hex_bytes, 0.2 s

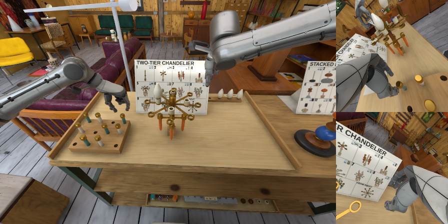R 178 279 518, 1 100 0, 33 0 94, 47, tips 13 19 134, 26 82 135, 7 82 135, -11 43 71. L -222 397 453, 0 100 0, -98 0 -22, 21, tips 14 -25 135, 16 -78 136, 7 -47 80, -11 -44 71. Base. Camera 1335, 0 68 74, 100 0 0

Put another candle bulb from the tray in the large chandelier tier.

67899D91881680763E8EA8008008008008008008008008008008008008027FC7FE800800800CB7800800800800800800800800800800800800800800800
